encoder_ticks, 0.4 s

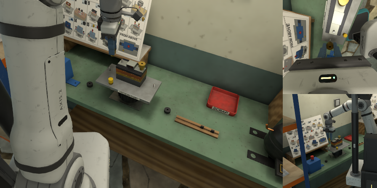R joints -75 13 105 0 62 -94, 182 455 206, 0 0 -100, -19 -98 0, 23. Torso joints 455. Base. Camera 206 -188 648, 11 68 -72, 99 -8 8
1194,2193,3241,2046,2756,983,23,455,0,0,2048

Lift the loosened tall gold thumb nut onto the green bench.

1136,2260,3248,2051,2684,1545,18,455,0,0,2048
